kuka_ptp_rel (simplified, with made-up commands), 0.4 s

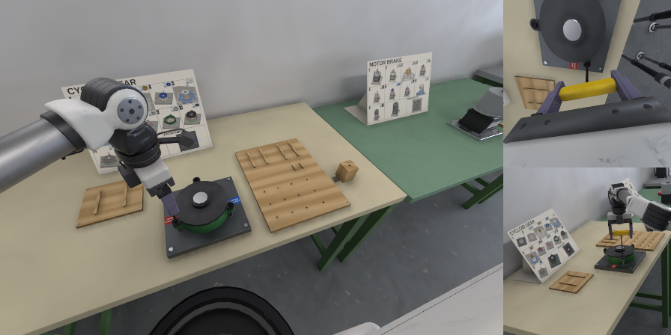R joints -82 110 70 129 62 93 18, 569 67 163, 0 0 -100, -93 -36 0, 84. Torso joints 604. Base. Camera 246 -27 534, 66 -24 -72, -34 -94 0

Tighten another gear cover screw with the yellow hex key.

PTP_REL {A1 -0.52, A2 0.64, A3 0.14, A4 -0.21, A5 -0.64, A6 -0.63, A7 -49.17}
GRIP(74.2)
